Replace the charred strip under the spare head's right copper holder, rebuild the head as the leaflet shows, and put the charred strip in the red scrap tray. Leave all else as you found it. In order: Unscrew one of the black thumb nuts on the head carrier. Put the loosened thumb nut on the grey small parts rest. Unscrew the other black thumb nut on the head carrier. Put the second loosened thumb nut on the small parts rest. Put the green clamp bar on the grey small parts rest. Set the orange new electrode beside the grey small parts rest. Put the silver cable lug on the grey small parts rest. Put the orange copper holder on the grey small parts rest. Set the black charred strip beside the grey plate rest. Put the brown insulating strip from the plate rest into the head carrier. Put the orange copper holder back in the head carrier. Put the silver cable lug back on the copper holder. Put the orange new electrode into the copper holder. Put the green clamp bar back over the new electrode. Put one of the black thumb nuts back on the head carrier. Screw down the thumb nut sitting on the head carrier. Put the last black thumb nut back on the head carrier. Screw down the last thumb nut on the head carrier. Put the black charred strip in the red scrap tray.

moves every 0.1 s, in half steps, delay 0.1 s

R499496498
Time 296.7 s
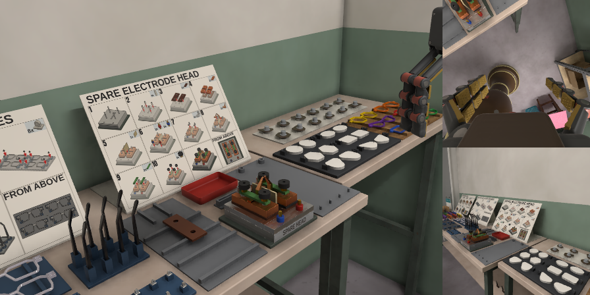C522 R592560406500600500596500529132e572435320

B503498500
R500498498 B509491500
B517483500
B525475501
B532469501
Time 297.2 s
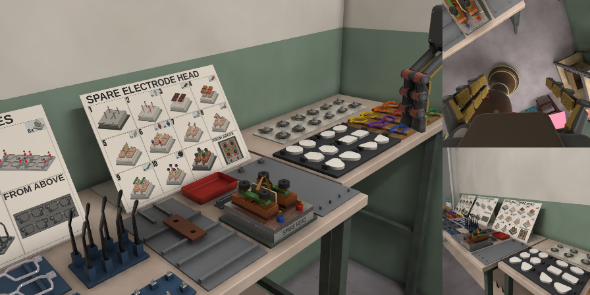C522 R594560412500600500596500529132e575435325

B536466500
B538464500
B537465501
B534468501
B529473500
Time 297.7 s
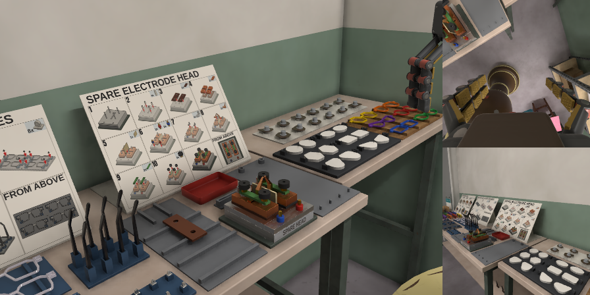C522 R607561436500600500596500529132e586435348

B522479500
B513487500
hold
hold
hold
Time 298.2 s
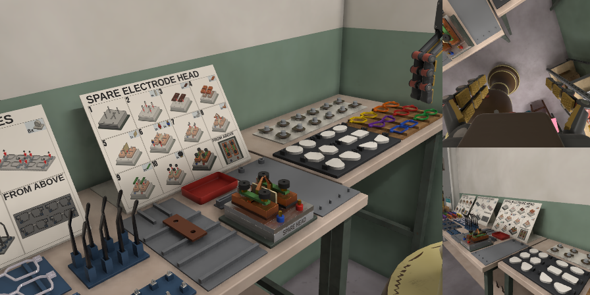C522 R612560446500600500596500529132e592434359

hold
hold
R481498503500498500500
R458494502500494500500
R430498501500490500500
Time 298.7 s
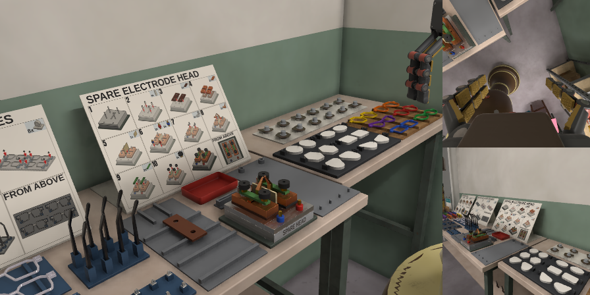C522 R609560446500600500595500530132e592435360

R408504504500488500500
R397512509500486500500
R392516510500486500500
R392520510500484502500
R392520510501484502500
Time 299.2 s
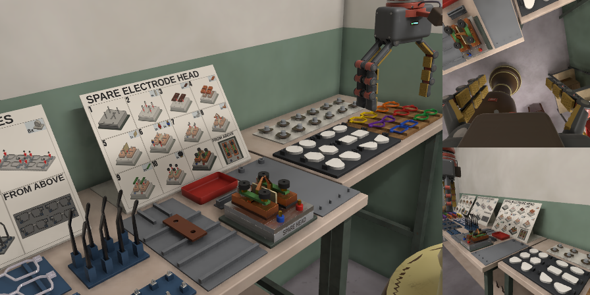C522 R584564449501600499591499541132e586435362

R392522510501486502500
R393522508501486504500
R393524508499484504500
R394524510501484502500
R394526510501484502500
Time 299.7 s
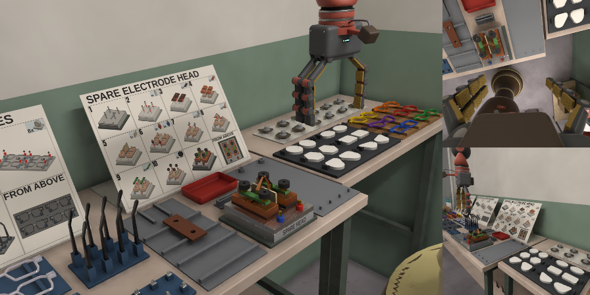C522 R554570452501600499584499554132e576439369

R397524509499486504500
R401524508499486504500
R411522508501488502500
R434516506501490502500
R458508504
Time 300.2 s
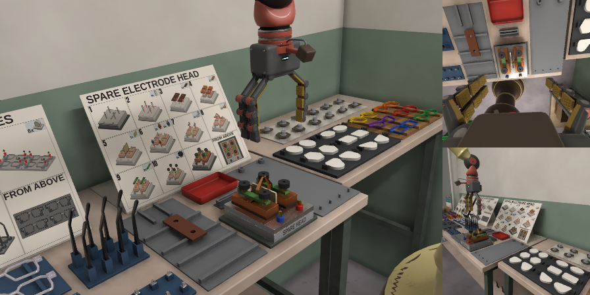C522 R528577455501600499577499564132e564445378

R481502501
R498498500501498502500
R504496499
hold
hold
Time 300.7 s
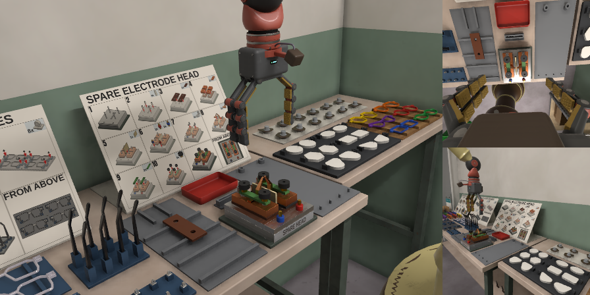C522 R524578455500600500576500565132e561446380

hold
R502496499
R505494497
hold
hold
hold
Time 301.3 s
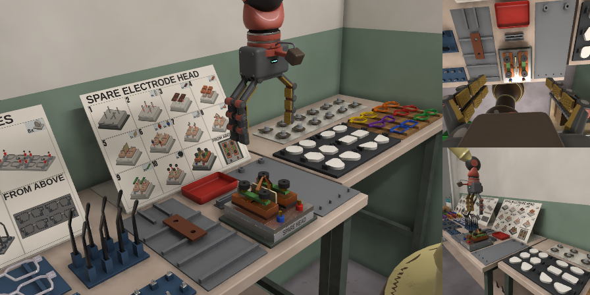C522 R524578455500600500576500565132e561446380

hold
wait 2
R504500501500516500460
R503504503500534502460
R502506507500556502460
R502506509500576500500
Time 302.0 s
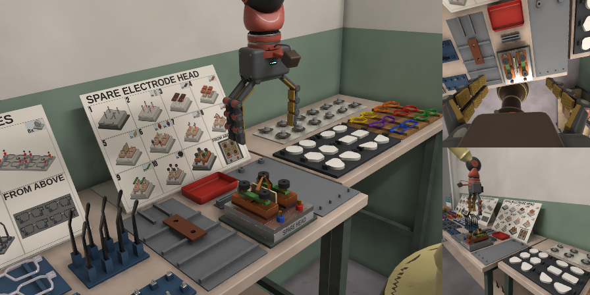C522 R524579456500600500586501551132e561447380

R501506511500586500500
R501504511502590500500
R501502511502592500460
R501502511500592500460
R501506511500592500460
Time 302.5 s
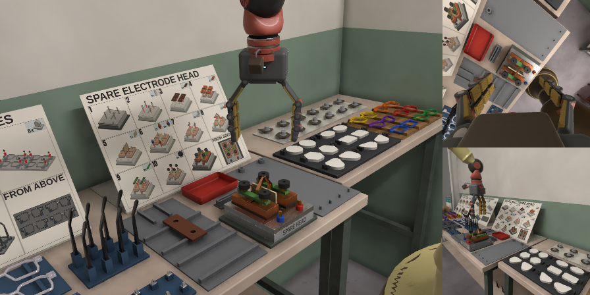C522 R524581459500600500595500470105e561448383

R501508511500592500460
R501506511500590500460
R501506511502590500460
R502508509502592500461
R502512509500592500500
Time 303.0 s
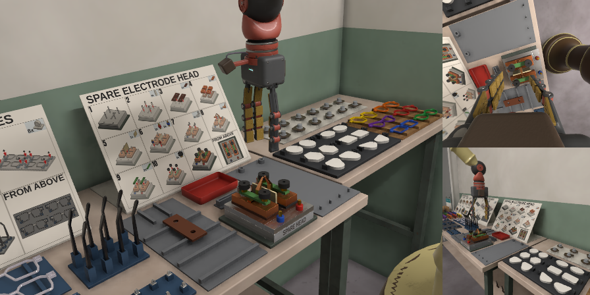C522 R523584463500600500539500408059e559451386

R501514511500592500500
R501516513502592500500
R503520511502590500500
R504526509500586500500
R502532507500572500500
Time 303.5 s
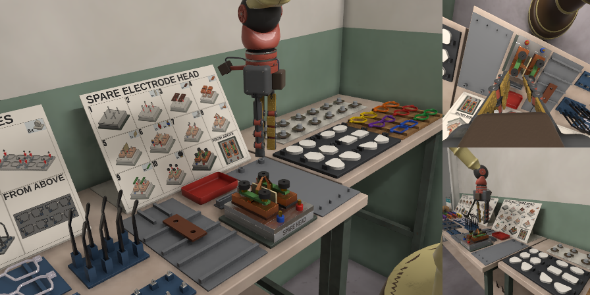C522 R523589466500600500456500410033e558454391

R500534506502554500500
R501528502502532500500
R502518499
R503508497500502500500
hold
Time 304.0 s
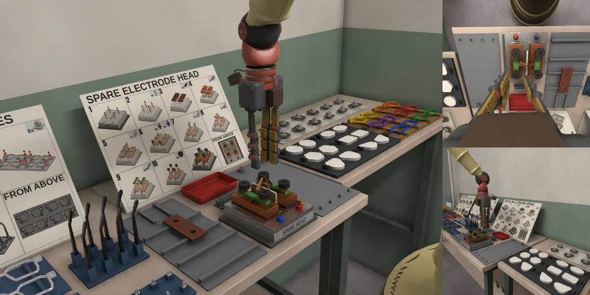C522 R523597467500600500428500430033e556459395

hold
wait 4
R504504499
R505514497
R503522497
R502524499502502500500
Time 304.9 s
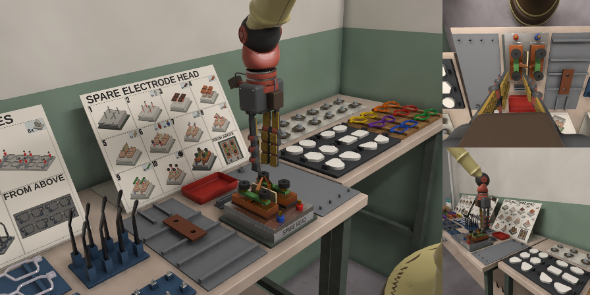C522 R523600467500600500428500430033e556461397

R502520499
R502512499
hold
R502498499
R503496497500500500481
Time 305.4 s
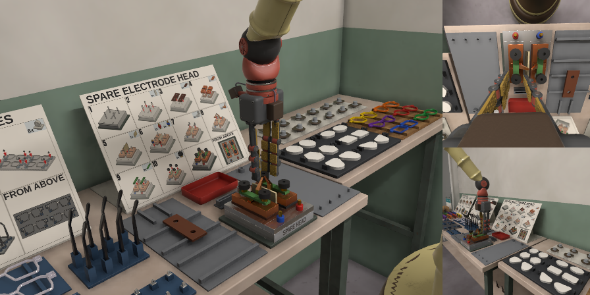C522 R523604467500600500428500431033e555462398

hold
hold
hold
hold
hold
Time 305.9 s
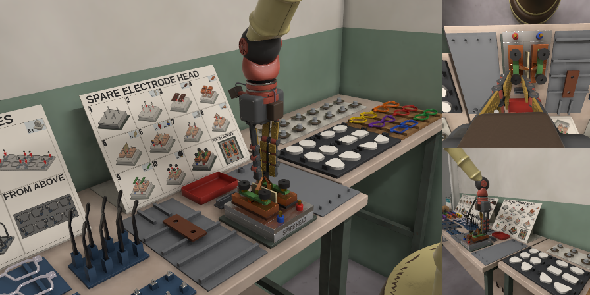C522 R523604467500600500428501431024e555462398

hold
hold
hold
hold
hold
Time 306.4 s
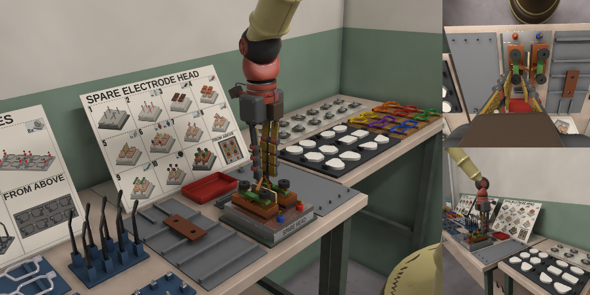C522 R523604467500600500428500431023e555462398

hold
R502498499500454500500
R502498499500408500500
R502498499500392500500
R502498499500390500500
R502498499500390500500
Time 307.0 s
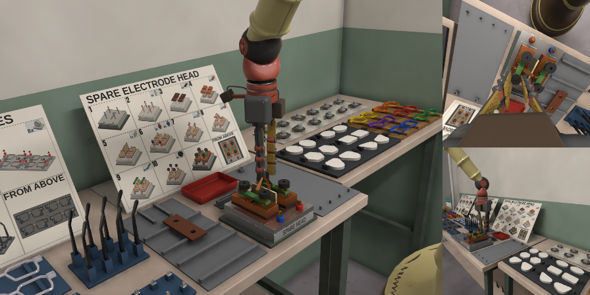C522 R523604467500600501473501404023e555462398

R502498499498390500500
R502498499498390500500
R502498499498392501500
R502498499498392501500
R502498499500390500500
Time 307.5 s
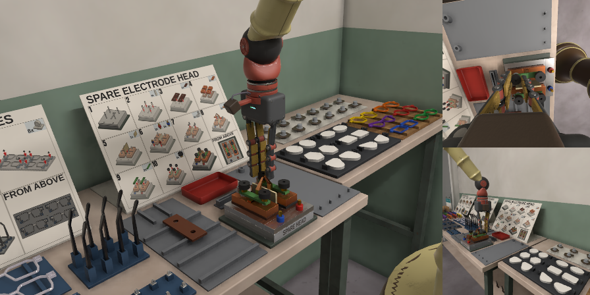C522 R524604467500600500568500427023e555462398

R502498499500390500500
R502498499500390500500
R502496499500392500500
R502496499500398500514
R502498499500436500509
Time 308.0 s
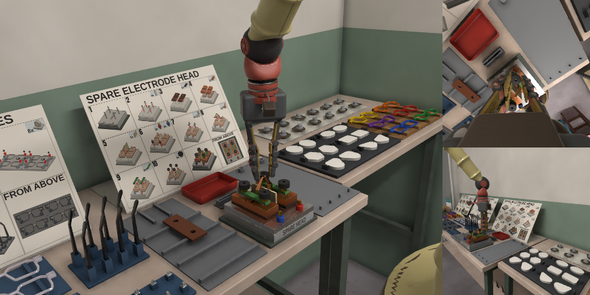C522 R524604467500600500598500520023e555462398

R502498499500476500500
R502496499
hold
hold
hold
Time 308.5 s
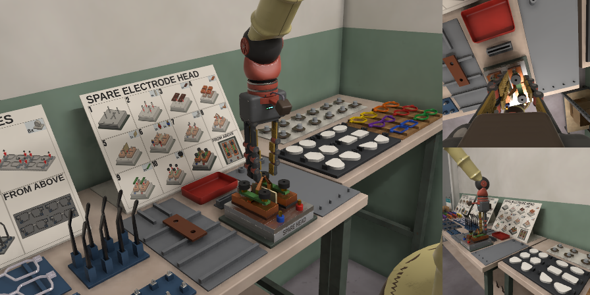C522 R524604467500600500588500548037e555462398

hold
hold
hold
R502496499500508500500
R502496499500546500500
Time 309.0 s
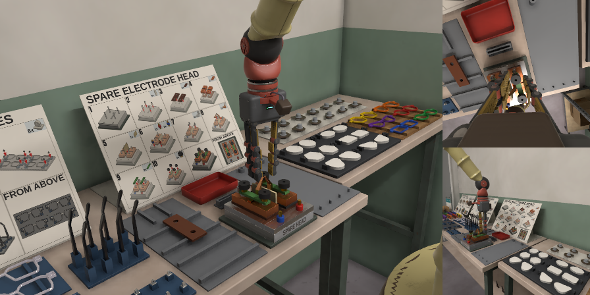C522 R524604467500600500588500547032e555462398

R502498499500584500500
R503498497500602500500
R503496497500606500500
R502496499500608500500
R502496499500608500500
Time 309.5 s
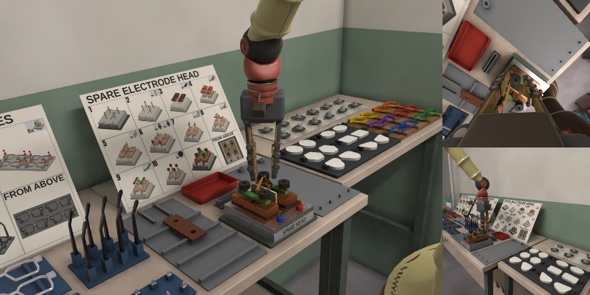C522 R524604467500600500597500477032e555462398

R500496498502606500500
R500496498502606500500
R502496499500608500500
R501498496500608500500
R500498498502606500500
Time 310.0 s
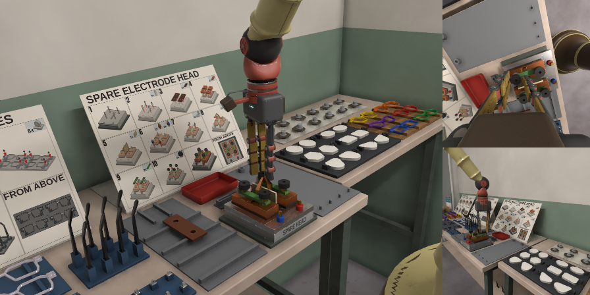C522 R524604467500600500533500406032e555462398

R502496499502606500500
R502496499500606500500
R502496500500600500483
R502498500500570500500
R502496499500534500500
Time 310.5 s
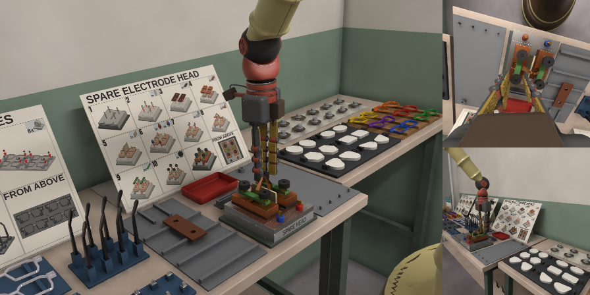C522 R523604467501600500435500424032e555463398

R502496499502512500500
hold
hold
hold
hold
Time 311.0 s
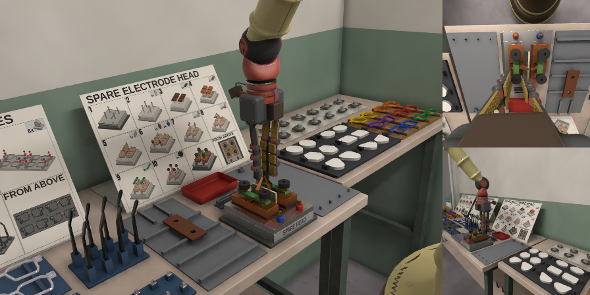C522 R523604467500600501428501431023e555462398

R503496497498454500500
R503496497498410500500
R503496497500392502500
R503496497500390502500
R503496497500390500500
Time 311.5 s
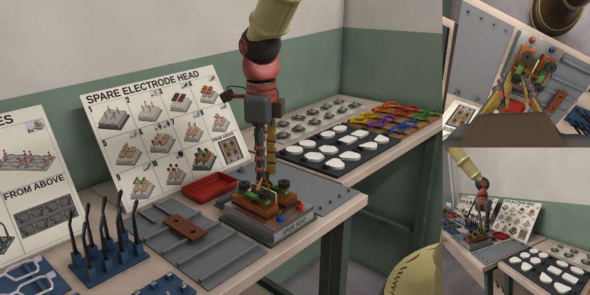C522 R523604467500600501483501401023e555462397

R503496497498392500500
R502496499498392500500
R504496499498390500500
R504496499498390500500
R504496499498392500500
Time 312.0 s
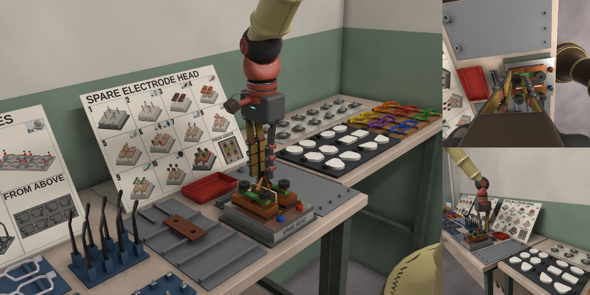C522 R523604467500600501568501427023e555462397

R504496499498392500500
R504496499500390500500
R504496499500390500500
R502496499500398500515
R502496499500436500509
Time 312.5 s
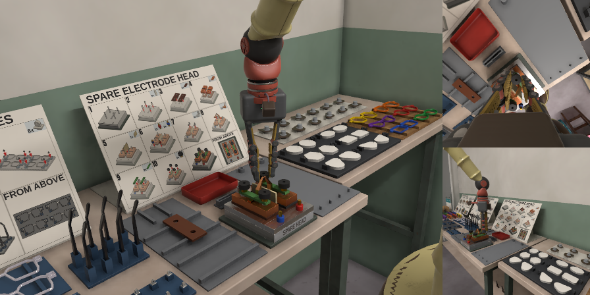C522 R523604467499600500598501520023e556462398

R502496499500476500500
hold
hold
hold
R502498500500508500500
